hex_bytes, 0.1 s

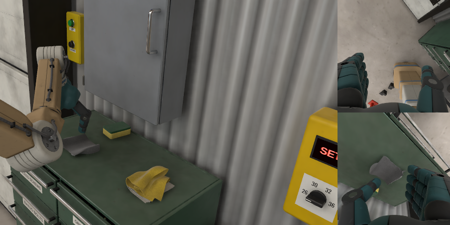R -301 540 1043, 8 96 26, -100 6 7, 74, tips 0 -51 181, 43 48 183, 14 48 183, -14 48 183, -43 48 183. L -956 646 1090, 0 100 0, 100 0 4, 156, tips 0 97 180, 43 -93 183, 14 -93 183, -14 -93 183, -43 -93 183. Camera 634, 4 40 92, 100 -9 0

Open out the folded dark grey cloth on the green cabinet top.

8238107F58407898A8872800800800800800800800800800800800800800800800800800800800800800000800800800800800800800800800800800800800800800
